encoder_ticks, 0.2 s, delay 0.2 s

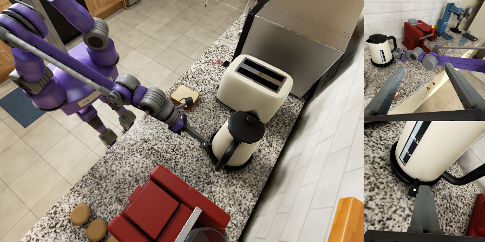R joints -15 29 111 -2 33 150, 697 21 85, 75 20 -63, 53 -75 39, 0. L joints 44 -29 58 69 89 102, 303 157 454, 61 -66 -43, -62 -74 26, 80. Torso joints 307. Camera 788 -270 742, -26 41 -87, 81 59 3
1873,2376,3311,2025,2425,3758,0,2544,1714,2711,2832,3060,3207,80,307

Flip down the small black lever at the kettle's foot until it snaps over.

1871,2290,3275,2021,2426,3763,40,2544,1714,2711,2832,3060,3207,80,307
